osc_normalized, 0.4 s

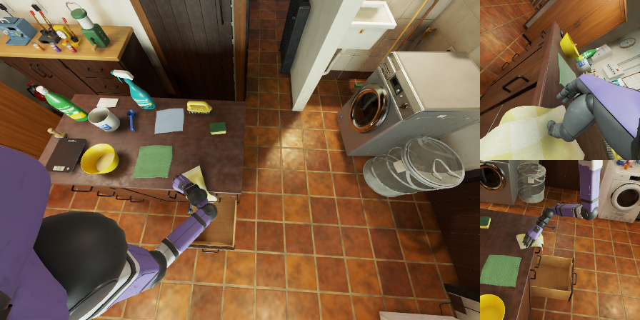R -118 232 611, -10 35 -93, -94 27 20, 48, tips 15 17 121, 21 80 123, 4 80 123, -13 81 120, -28 82 106. Base. Camera 197 56 1476, -2 36 -93, 100 6 0

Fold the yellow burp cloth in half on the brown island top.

[0.023, 0.042, 0.011, -0.078, 0.147, -0.400, -0.05, 0.000, 0.000, 0.000, 0.000, 0.000, 0.000, 0.000, 0.000, 0.000, 0.000, 0.000, 0.000, 0.000, 0.000, 0.000, 0.000, 0.000, 0.000]
